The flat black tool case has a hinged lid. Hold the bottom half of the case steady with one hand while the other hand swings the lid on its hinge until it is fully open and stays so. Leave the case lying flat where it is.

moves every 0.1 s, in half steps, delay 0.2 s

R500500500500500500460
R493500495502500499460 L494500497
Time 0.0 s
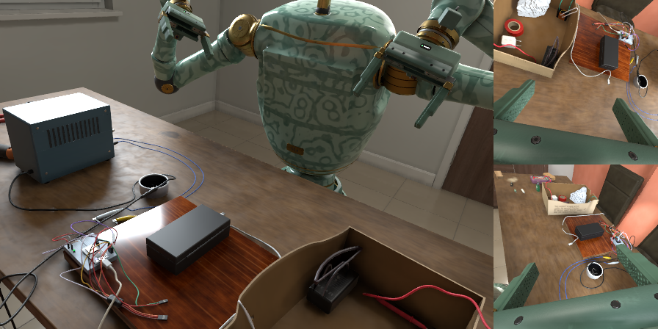C528 R472547485532546417424460449110e445589556 L566548403449578464426481564110e656544413

R483504484504502500460 L483502489497500499500
R467508468507502501460 L465504478496498500500
R454512452512504501460 L448504467495498498500
R445516436515504499470e477468478 L433508463495498498500
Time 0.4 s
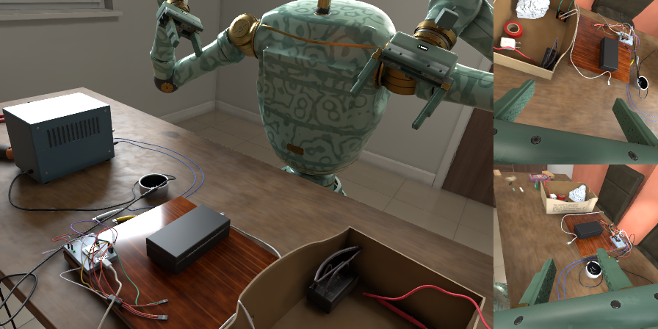C528 R468548481531548418423462448030e444587557 L563549400449577462425482564110e651545409

R442520422516504500500e477466462 L423514462493496499500
R450524411516504500500e479468448 L419520466493496499500
R457528403516506500500e483472439 L416522475492496498500
R468534402513506500500e490480430 L418528483492498498500
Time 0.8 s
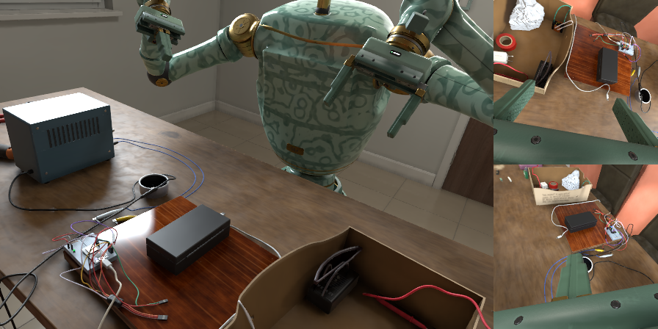C528 R457552465530558424422469446000e439579549 L547552393451577458424486563110e633550400

R478540403513506500500e498488428 L419534489491498500500
R488544405513506500500e506492426 L421542497494498501500
R493546406513506502500e511494426 L424546502494498501500
R499552410513504502500e516498428 L427552507493498499500
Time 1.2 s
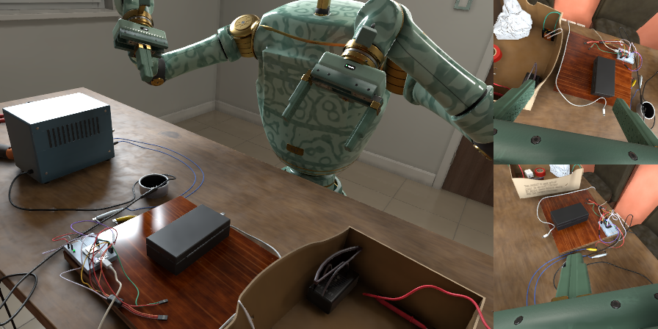C528 R452561445528566430420476445000e438576534 L530559390453575454422490562110e615555396

R508558409513504500500 L431558512493498499500
R516560412512504501500 L437562518493498499500
R524562414512506501500 L442564524493498499500
R529564419512504501500 L445566529494498501500
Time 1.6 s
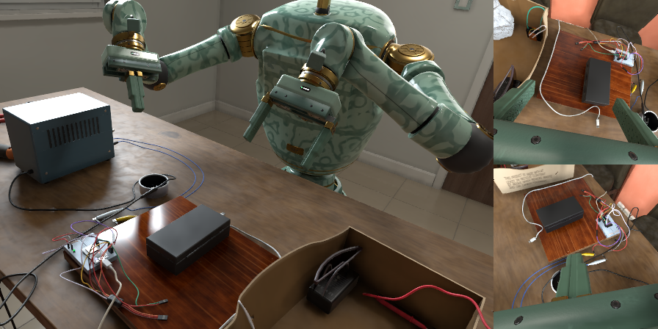C528 R453573426526573436419481445000e442575519 L515571392455574450421494561110e601564397

R534568423512504501500 L450572529496498500500
R535572429510504502500e534504445 L455574531495498498500
R535578434509504500500e534504450 L461576532493498499500
R536574440509504500500e533498455 L468572533494498501500
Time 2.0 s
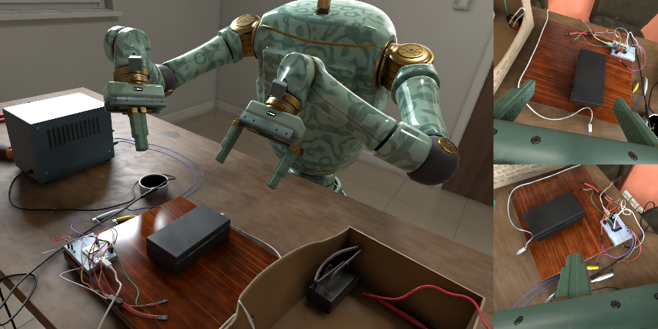C528 R459587410525578443417486445000e449576506 L504586397457572446420497560110e591573401

R535566447509504500500 L472566528496498500500
R528550460505502502500 L480552522
R521536475503502501500 L486536516
R513520486 L494520510498500501500
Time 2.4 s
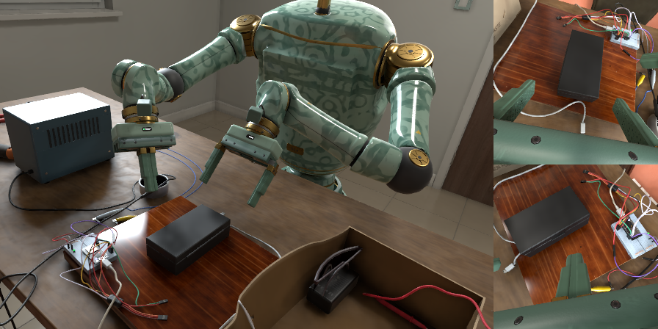C528 R466601399524582448416490446000e456576497 L498600403458570443419499559110e586580406

L497508504
R502500499500500500500
hold
hold
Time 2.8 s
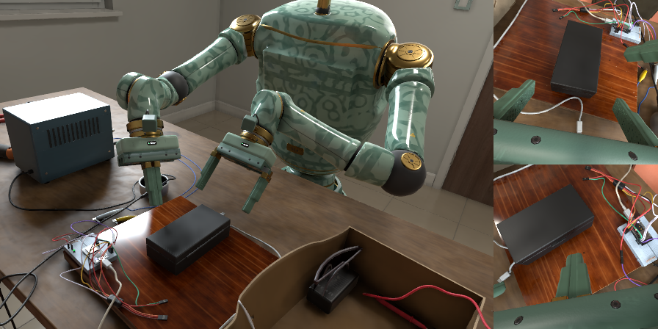C528 R467604397523582448416490447000e458576496 L497603404457570442419499559110e585582407

hold
L501498502
R501496502 L501496502
hold
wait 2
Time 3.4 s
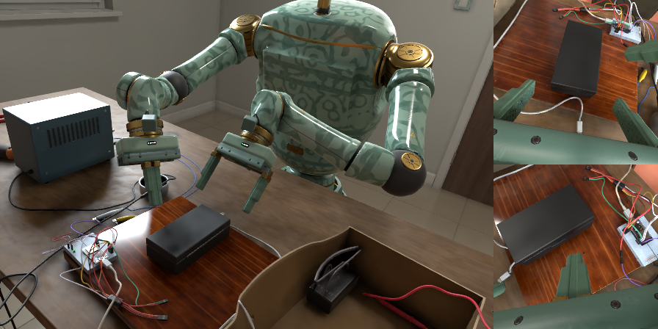C528 R467604397523582448416490447000e458576496 L497602404458570442419499559110e585582407

R503504501 L499508498500500500487
R505510497 L496520493
R509516495 L495530487
R511518494e504504498 L494536485501502497500
R515522494500502500500e501500497 L493536488
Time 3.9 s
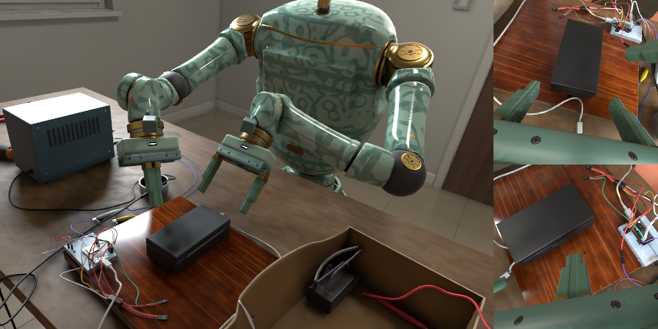C528 R468605396523582448416490447000e459577495 L496605403458570442419499559097e586583407

R514524492 L494532492
R514522492 L494526494
R514522492 L498520496
R512516493 L499512498
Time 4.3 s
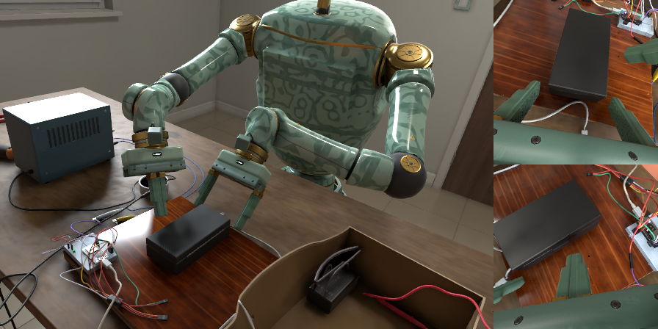C528 R470610395523582448416490447000e460578495 L495613400458571443420500560097e586584408

R509512495 L500506500498500501460
R505508497 L501502502500500500460
R504506498 L501500502500500500460
L501500502500500500490
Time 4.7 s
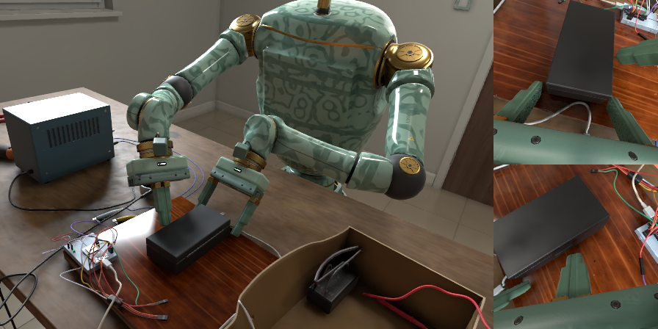C528 R472614393523582448416490447000e462579494 L494615400458570443420500559075e587585408

L501500502500500500490
L501500502500500500490
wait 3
R508498498
R513498495
R511496494
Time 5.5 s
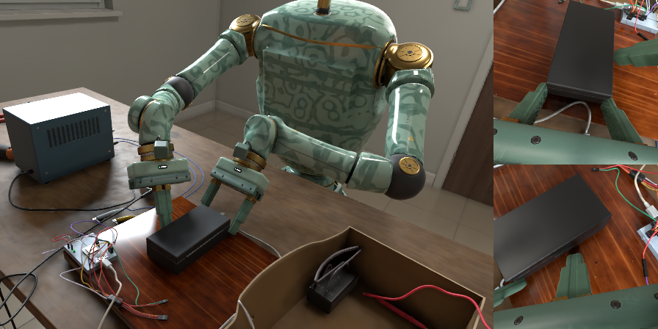C528 R473615393523582448416490447000e462579494 L494615400458570443420500559075e587585408

R504492498
R503484501
R503476501
R505472497
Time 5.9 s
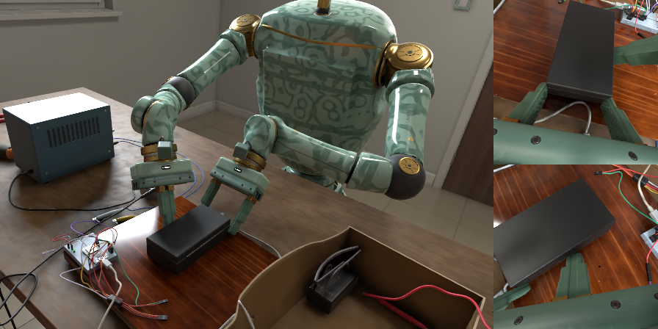C528 R474614392523582448416490447000e462578493 L495615400458570442419500559075e587585408

R508470494
R511468487499500498500
R513468482497502499500
R517470477496502497500
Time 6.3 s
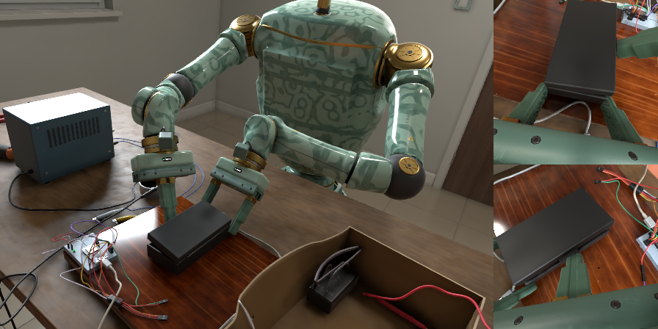C528 R475608392523582448416490447000e462575491 L495615400458570442419500559075e587585408

R520468474495502498500
R521472471495504498500
R524476469495504498500
R524482469495504498500
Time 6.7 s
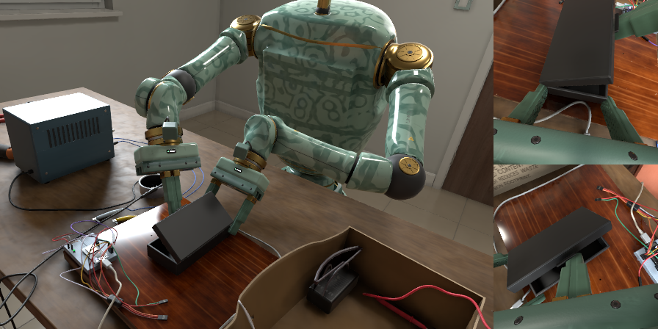C528 R479602386523580445415490449000e465572487 L495615400458570442419500559075e587585408

R524486469495502498500e521484480
R524492469495502498500e523486479
R523498467495504498500 L500500500
R521504471495504498500
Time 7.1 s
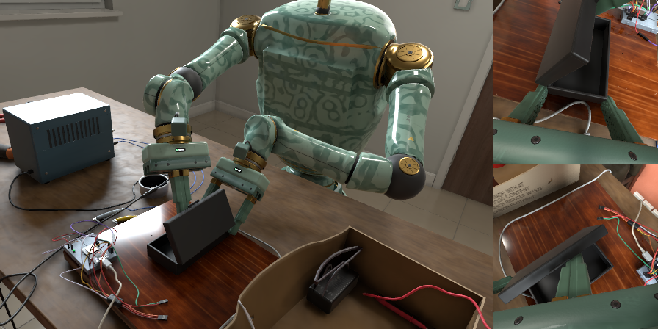C528 R484598380523578442413489451000e470569482 L495615400458570443419500559075e587585408

R518506474495502498500
R514506479495502498500
R511504483
R506502490
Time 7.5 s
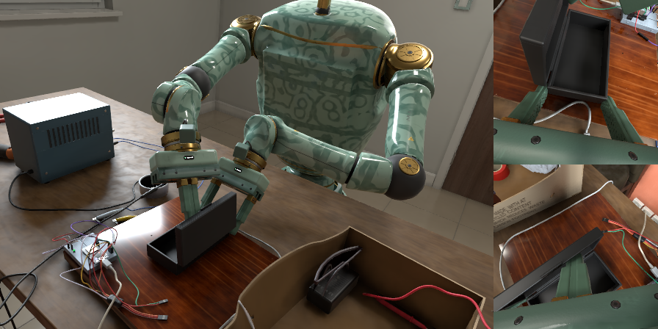C528 R488600374523576439412489453000e476568479 L495615400458570443420500559075e587585408

R501500497498502501500
hold
R501500502
R501498502 L500500500500500500514
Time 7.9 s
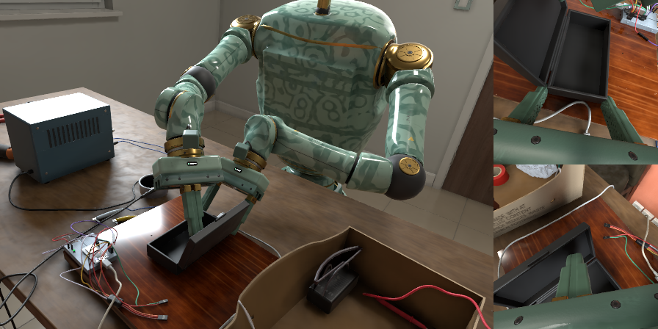C528 R489600372522575438412488454000e477568478 L495615400458570443420500559075e587585408

R498490508 L500500500500500500507
R493480517 L501498502
R486470528 L504492507
R479462534 L508484511
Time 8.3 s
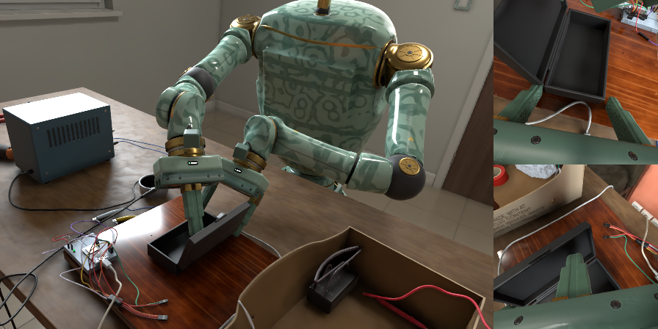C528 R489599373522575437412488455000e475568479 L495615400458570443420500559082e587585408

R469458539 L513472516
R462456543502498499540 L518462520500500500528
R454458545502498499540 L520452525
R450460543500500500540 L521444527
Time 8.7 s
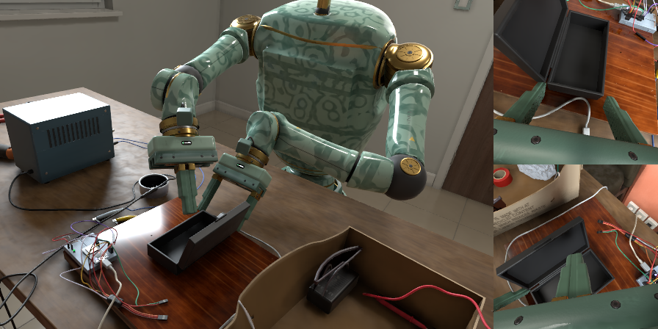C528 R483592380522575437412488455000e465568485 L497611402458570443420500560082e587584407

R451466540500500500540 L517442523
R454472533500500500540 L512448518
R461478525502500499537 L509456513
R473484517 L506468511
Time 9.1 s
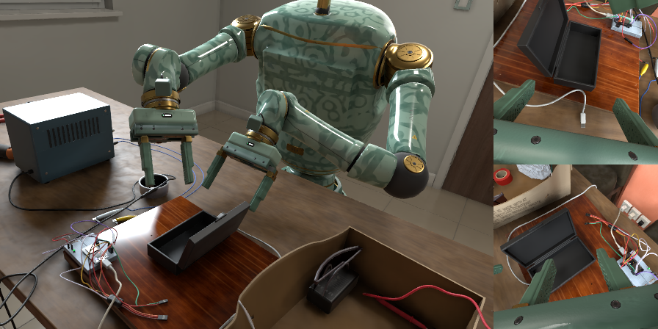C528 R473584388522575437412488454083e456566492 L500600407457570443420500560110e586582406

R485492510 L503482505
hold
hold
hold
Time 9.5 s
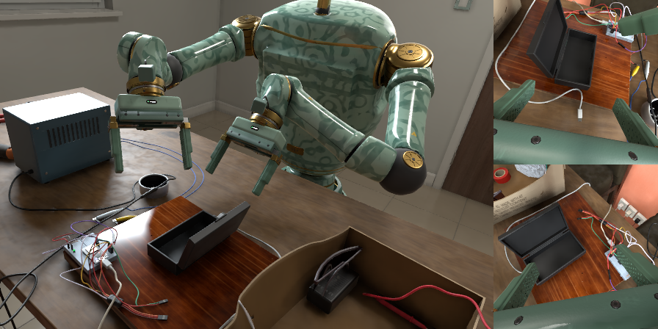C528 R468581391522575438412489454110e454564494 L501595409458570443420500560110e585581406

hold
hold
hold
hold
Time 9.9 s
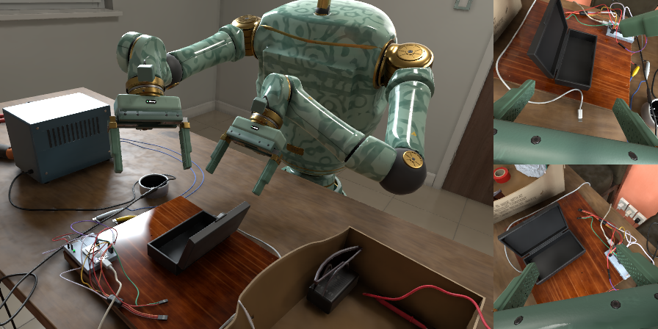C528 R468582391522575438412489454110e454564494 L501595409458570443420500560110e585581406

hold
hold
hold
hold
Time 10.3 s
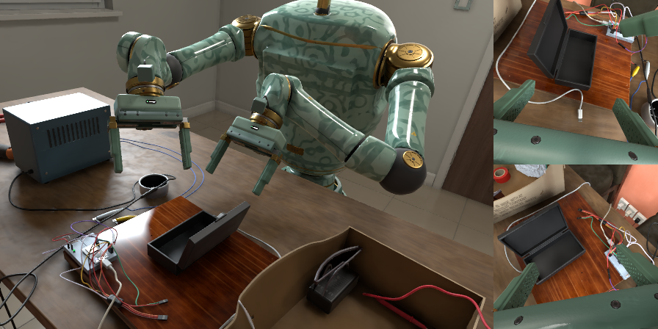C528 R468582391522575438412489454110e454564494 L501595409458570443420500560110e585581406

done
